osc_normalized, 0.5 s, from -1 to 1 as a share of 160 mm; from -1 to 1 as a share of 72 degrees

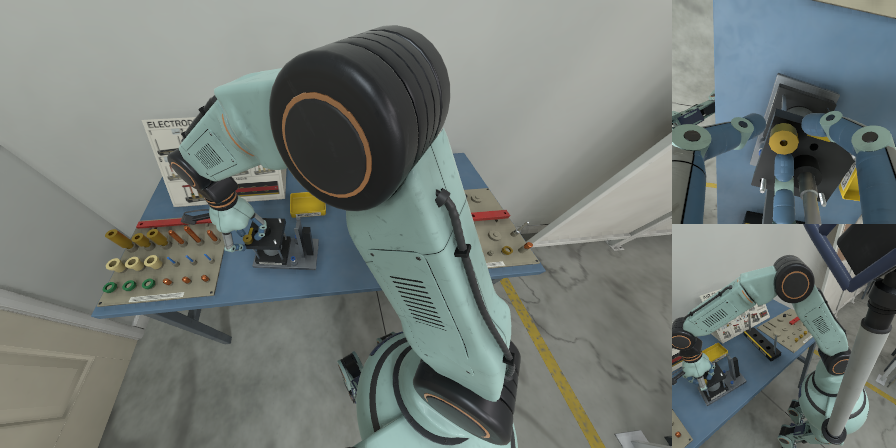R 428 269 1009, 0 0 -100, 79 -62 0, 36, tips 0 -26 146, 22 13 147, -22 13 147. Base. Head -24 54. Camera 39 180 1520, 53 -24 -81, -41 -91 0

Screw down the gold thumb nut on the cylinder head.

[0.000, 0.000, 0.000, 0.000, 0.000, 0.023, 0.61, 0.000, 0.030, 0.006, -0.026, -0.017, -0.001, 0.024, -0.018, 0.000, 0.000, 0.000, 0.000, 0.000, 0.000]
